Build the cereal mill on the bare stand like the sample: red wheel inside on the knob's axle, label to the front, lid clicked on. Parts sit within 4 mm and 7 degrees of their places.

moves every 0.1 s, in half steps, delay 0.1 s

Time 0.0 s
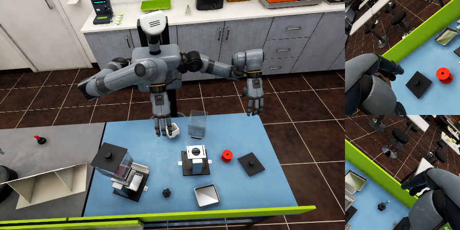C552 R483646358501600495508495400096t517487622i529606624m506607625r482607621e395628397 L580663392497600499490500599096t517513622i529394623m506393625r482393621e586685477

hold
R499514510500496500500t500503501i500499501m500499500r500498500
R499538528500492500500t500507502i500496501m500498500
R499560544500488500500t500504501i500498501
R501574556500484500500t500499500i500501500
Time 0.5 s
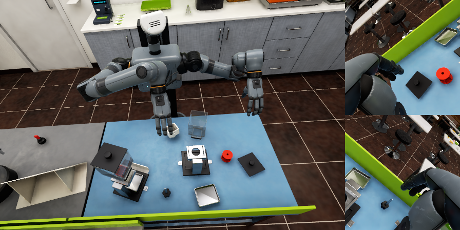C552 R483652362501600495512495401096t517492623i529603624m506606625r482605621e394630397 L580663392497600499490500599096t517513622i529394623m506393625r482393621e586685477

R502582562500480500500
R502586562500480500500t500497499
R504588562502480500500
R505586560502482500500
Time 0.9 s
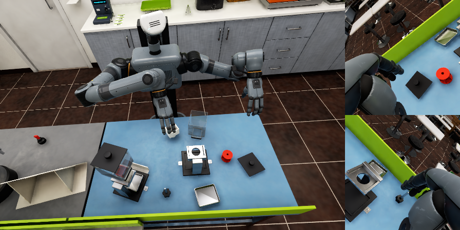C552 R483672378502600495528494404096t517489622i529605624m506605625r482605621e386640397 L580663392497600499490500599096t517513622i529394623m506393625r482393621e586685477

R505586560502482500500
R506584564500480500500e494542499
R506584564500480500500e498544498
R507584562500480500500e500542498
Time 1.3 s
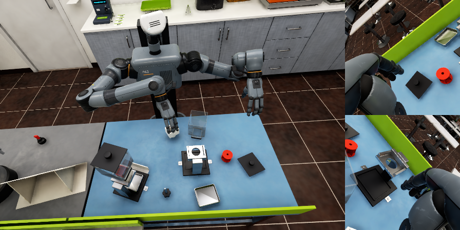C552 R485691392502600495542494409096t517489622i529605624m506605625r482605621e384649396 L580663392497600499490500599096t517513622i529394623m506393625r482393621e586685477

R507580554502484500500
R503572540502488500500
R499558524500492500500
R499542512
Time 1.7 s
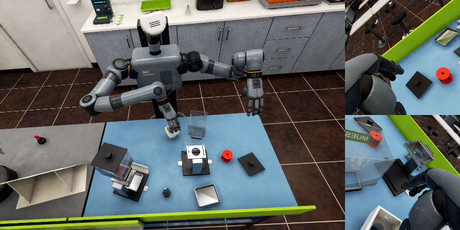C552 R485707401503600496551495414096t517489622i529605624m506605625r482605621e384657396 L580663392497600499490500599096t517513622i529394623m506393625r482393621e586685477

R498526504
R500510500
hold
hold
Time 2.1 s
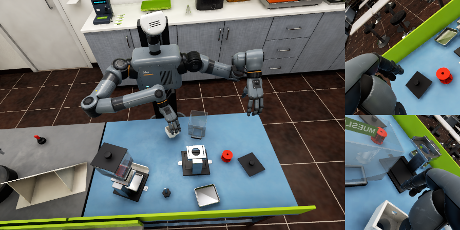C552 R485710401503600495551495414096t517489622i529605624m506605625r482605621e384658396 L580663392497600499490500599096t517513622i529394623m506393625r482393621e586685477

R498502500t500502501
R494526497t500511501i499494501m500494500r501494500
R489550495t500516501i499489501m500488500r501489500
R493550495i499488500m500488500r501488500
R500536498t500511500i499489500m500488500r501489500
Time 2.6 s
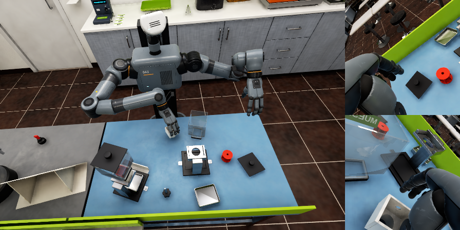C552 R484717401503600496551495414078t517502624i528596625m506596625r483596621e383660397 L580663392497600499490500599096t517513622i529394623m506393625r482393621e586685477

R502520500t500512500i499489500m500488500r501488500
Rt500508500i499488500m500488500r501488500
R500500500t500506500i499490500m500494500r501490500
Rt500499500i500501500m500500499r500495500
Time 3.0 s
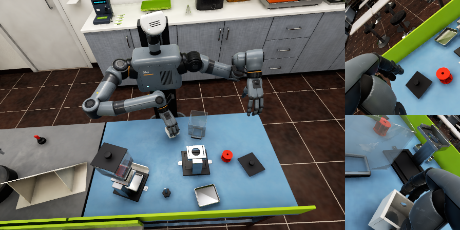C552 R484721400503600496551495414054t517511624i527582625m506582625r484581621e383663397 L580663392497600499490500599096t517513622i529394623m506393625r482393621e586685477

Rt501511499i500498500m500499500r500499500
Rt501523497i499492499m500496499r500498500
Rt502529495i499485498m500493499r500496499
R500498500t501526495m500492499
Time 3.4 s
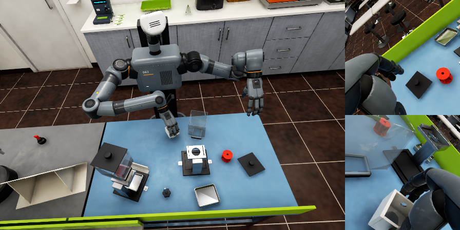C552 R484721400503600496551495414052t517514624i527582625m506582624r484582621e383663397 L580663392497600499490500599096t517513622i529394623m506393625r482393621e586685477

R500490500t502527494i499483497m500490498
R500482500r500495499
R500474500i499484498m500491499
R500470500t501527495i499486498m500492499
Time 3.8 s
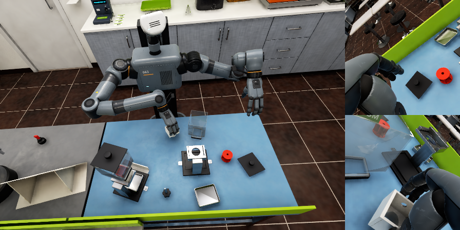C552 R484718400503600495551495414051t517513624i527581624m506581624r484581621e383661397 L580663392497600499490500599096t517513622i529394623m506393625r482393621e586685477

R498474498t501525495m500493499r500496500
R498482498t501523496i499488499
Rt501521496i499489499m500494499
R500498500t502520497i499490499r500496500
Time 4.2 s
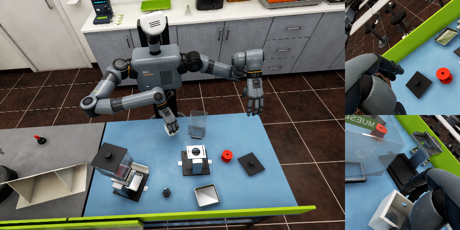C552 R484714400503600495551495414051t517513624i527581625m506581624r484581621e383659397 L580663392497600499490500599096t517513622i529394623m506393625r482393621e586685477

Rt501519497
hold
R500494500t501520497
R503476496502502500500e504498500
R507452491500506500500t501522497i499489499
